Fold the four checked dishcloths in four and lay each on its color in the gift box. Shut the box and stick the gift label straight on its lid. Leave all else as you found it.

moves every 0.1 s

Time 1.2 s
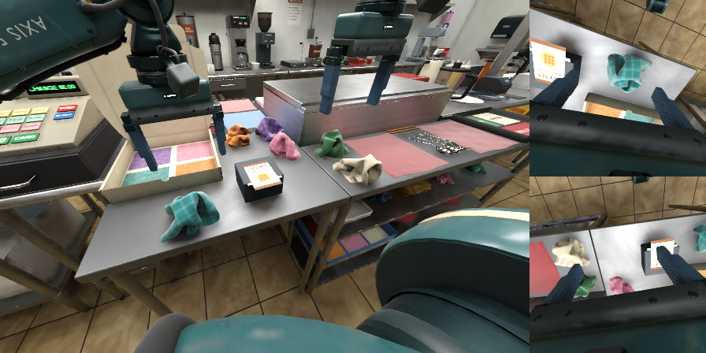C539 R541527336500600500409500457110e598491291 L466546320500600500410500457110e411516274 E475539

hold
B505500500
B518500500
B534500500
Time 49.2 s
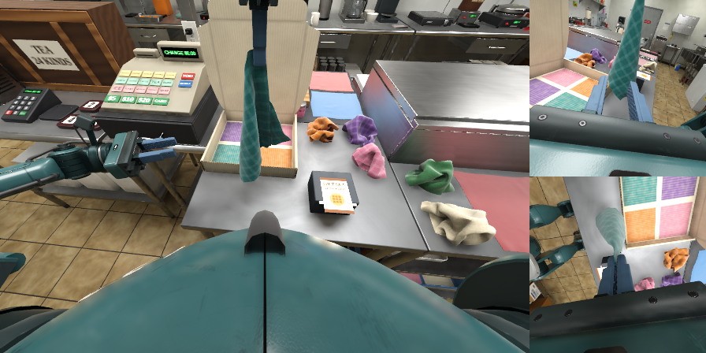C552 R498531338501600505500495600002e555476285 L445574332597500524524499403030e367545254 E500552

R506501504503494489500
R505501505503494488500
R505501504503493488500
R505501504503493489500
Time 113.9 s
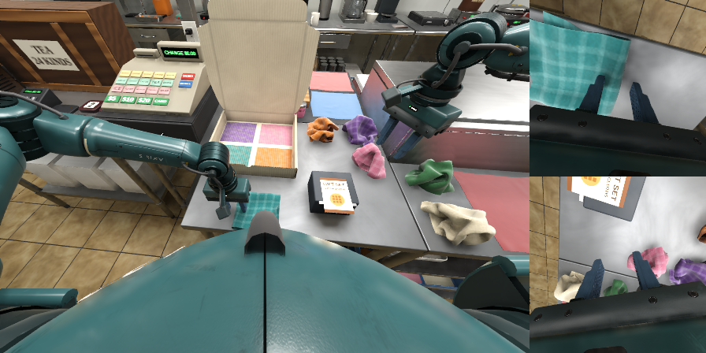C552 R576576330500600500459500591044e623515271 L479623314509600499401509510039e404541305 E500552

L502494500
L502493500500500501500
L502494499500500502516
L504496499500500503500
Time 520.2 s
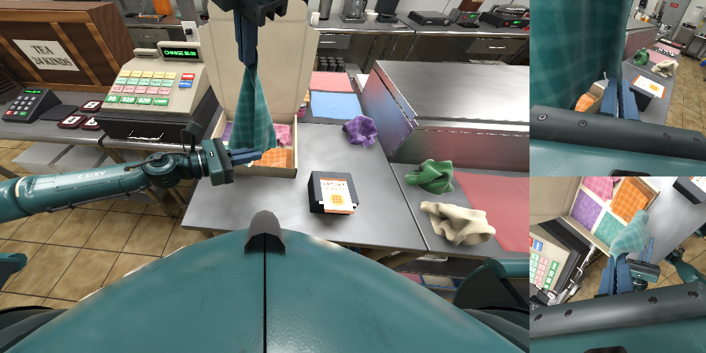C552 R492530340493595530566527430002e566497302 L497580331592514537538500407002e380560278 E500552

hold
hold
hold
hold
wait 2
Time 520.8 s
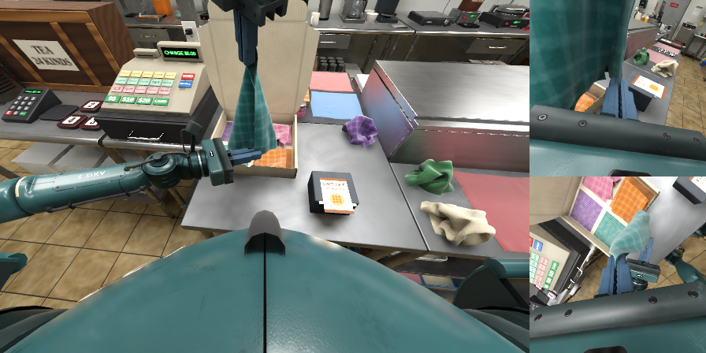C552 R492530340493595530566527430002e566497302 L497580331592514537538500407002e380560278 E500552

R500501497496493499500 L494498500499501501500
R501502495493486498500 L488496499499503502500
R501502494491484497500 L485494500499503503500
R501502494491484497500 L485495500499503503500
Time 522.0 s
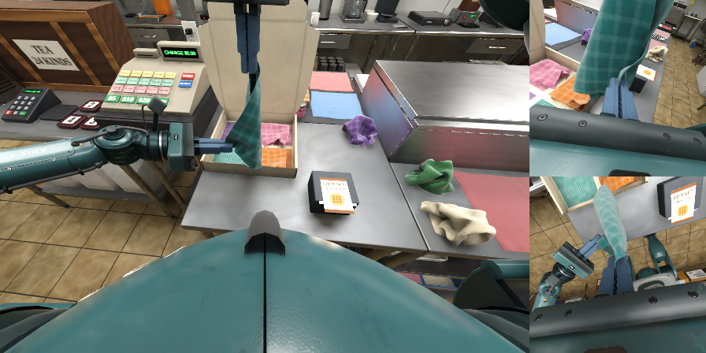C552 R494532332497599488599501485002e559499304 L479573331594525525525500403002e372544270 E500552

R502502494496483499500e496495497 L488494498499504504500
R503502495500483500500 L490495496499504507500
R504502495503483500500 L491496496499504508500
R504503495503483501500e507497498 L491495496499504508500
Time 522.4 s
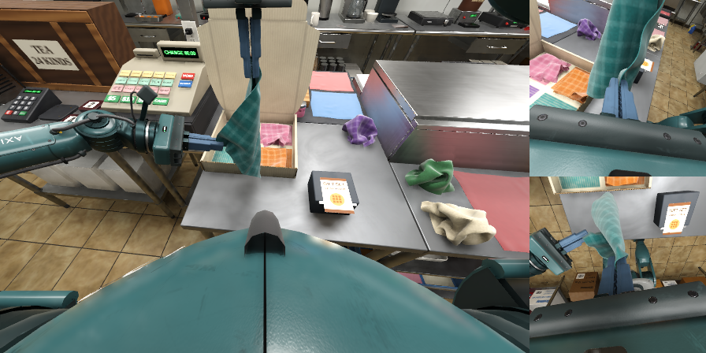C552 R495533330501599488599500511002e559498303 L475571329592534519520501402002e371539267 E500552

R503503494502483501500e506493496 L490495496498504507500
R502503494502483501500e505495497 L490495496498504507500
R502502495502483501500 L490495496499504508500
R503502496502483501500 L491495497499504508500
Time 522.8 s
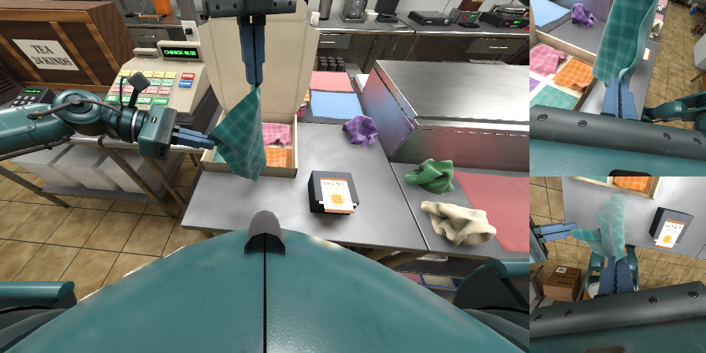C552 R496534328502600492593501536002e562496302 L470568327588545513514500401002e370535266 E500552

R503503495502483500500 L491495497499504508500
R502503494502483500500 L491494496499504508500
R502502494502483501500 L491494495498504507500
R502502495502483501500 L491494496498504507500
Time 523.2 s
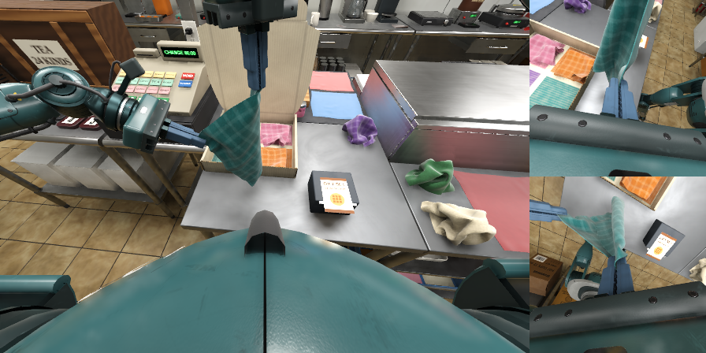C552 R497535325503600495583500556002e564497303 L467566326584554508509500400002e370533266 E500552

R502504495502483502500 L490494497499504509500
R501505493502484502500 L490493496500503511500
R501505493502485503500 L491492495500503511500
R500505493502485503500 L491491494500504510500
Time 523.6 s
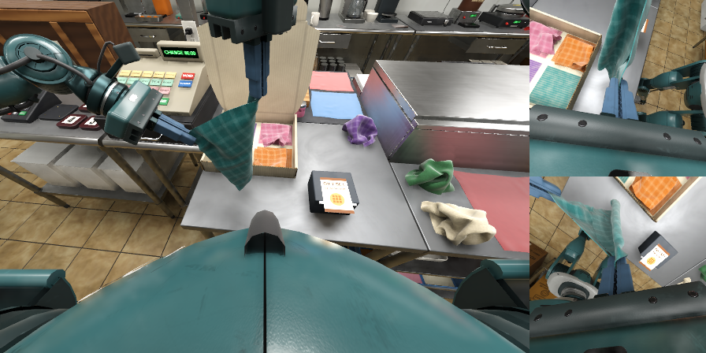C552 R497537323501600499567500575002e568499303 L463563324575566503505500400002e371529266 E500552

R501506493502485503500 L491491495500504510500
R501506493502485502500 L491491496500503511500e503486503
R501506493501485502500 L491492496500503511500e504488505
R500505492501485503500 L491492495500503511500e503491504
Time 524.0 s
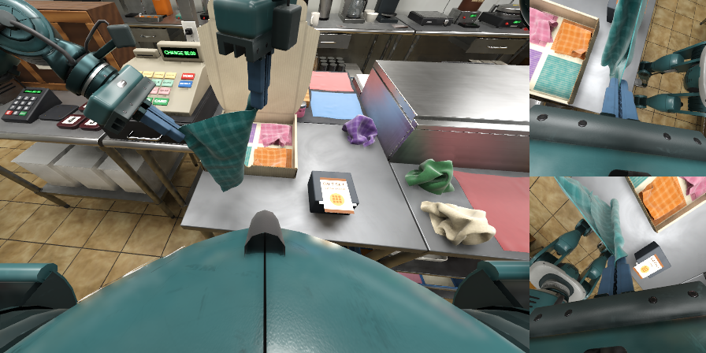C552 R498540319496600501546500589002e571502304 L458559322562578500499501400002e372525268 E500552

R500505493502485503500 L490492495499503510500e504490504
R501506493502485503500 L490492495499504511500
R500510491501487504500 L489492494500503513500
R500515490501490505500 L489493493501503515500
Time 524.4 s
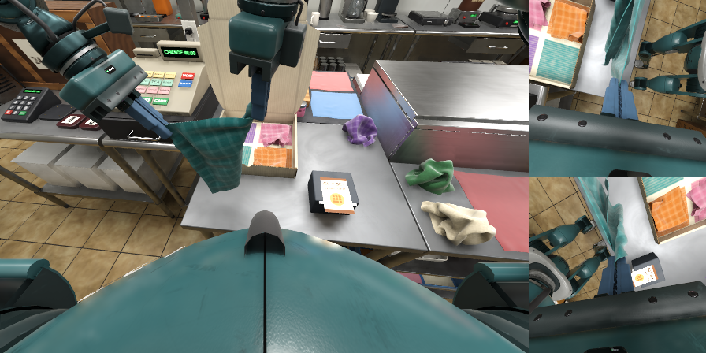C552 R497544315490599503526500597002e575505305 L453555319547588497495500400002e373520269 E500552

R500517489501491505500 L489493492501503515500
R500517489501491505500 L489493492501502515500
R500516489501491505500 L488494492501502515500
R501514490501491505500 L489494492501503514500
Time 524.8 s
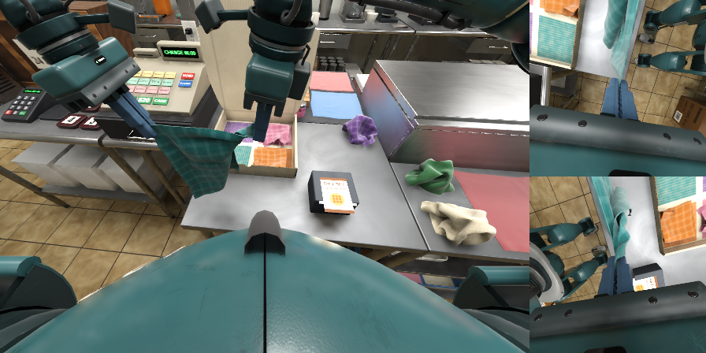C552 R498551311482598503513499599002e581511305 L448552316526596498491500400002e376515271 E500552

R501509493 L493496496501502509500
hold
L499500500
hold
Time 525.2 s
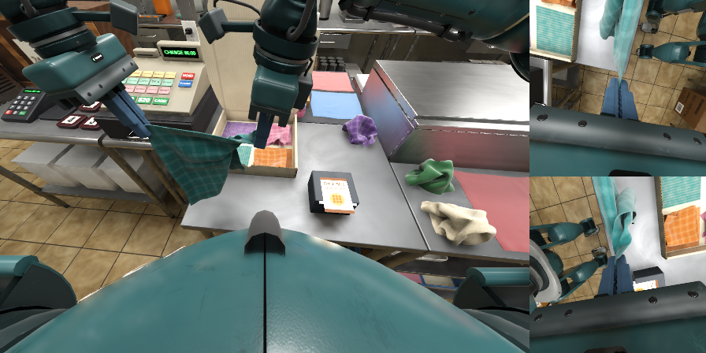C552 R498552309480598503510499599002e583513305 L447552315521598498490500400002e377513272 E500552

hold
hold
hold
hold
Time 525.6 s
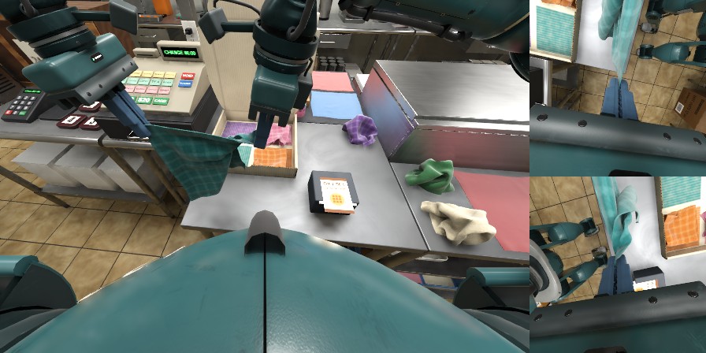C552 R498552309480598503510499599002e583513305 L447552315521598498490500400002e377513272 E500552

hold
hold
hold
hold
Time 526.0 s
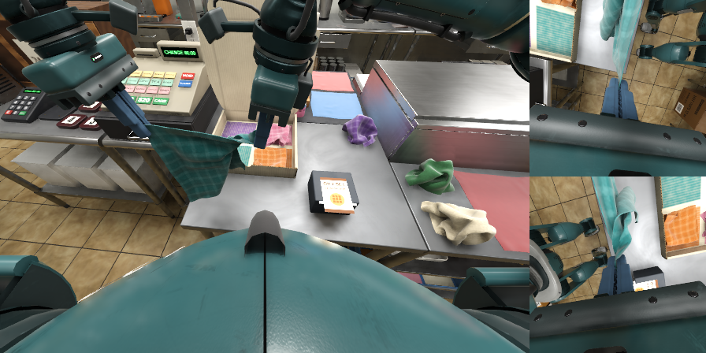C552 R498552309480598503510499599002e582513305 L447552315521598498490500400002e377513272 E500552

hold
hold
hold
hold
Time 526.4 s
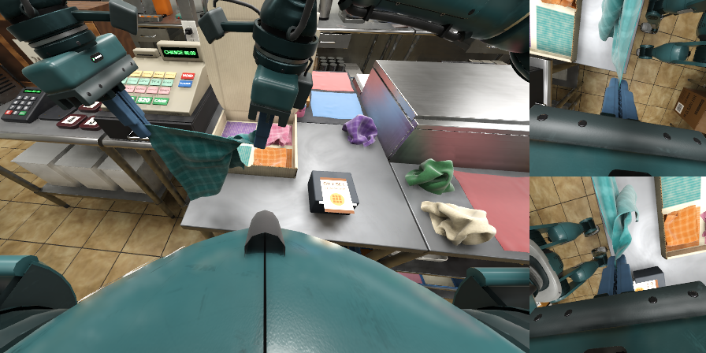C552 R498552309480598503510499599002e582513305 L447552315521598498490500400002e377513272 E500552

hold
hold
hold
hold
